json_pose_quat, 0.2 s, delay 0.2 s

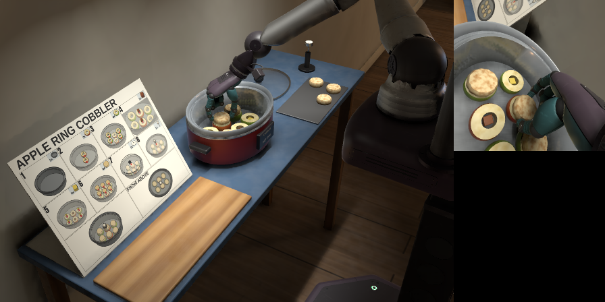R 586 -9 79, 0 0 -100, 66 75 0, 29, tips 15 16 124, 15 76 125, 6 45 63, -10 42 56, -22 42 51. Base. Camera -172 1027 890, 47 -66 -59, -82 -57 -2
{"arm": {"position": [0.586, -0.009, 0.079], "rotation": [0.000, -0.354, -0.935, -0.001], "gripper": 0.029, "thumb": [0.015, 0.016, 0.124], "index": [0.015, 0.076, 0.125], "middle": [0.006, 0.045, 0.063], "ring": [-0.010, 0.042, 0.056], "little": [-0.022, 0.042, 0.051]}, "base": [0.000, 0.000, 0.000]}

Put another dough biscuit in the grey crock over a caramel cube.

{"arm": {"position": [0.586, -0.009, 0.073], "gripper": 0.014, "thumb": [0.016, 0.025, 0.123], "index": [0.016, 0.067, 0.124], "ring": [-0.011, 0.043, 0.056], "little": [-0.021, 0.042, 0.051]}}
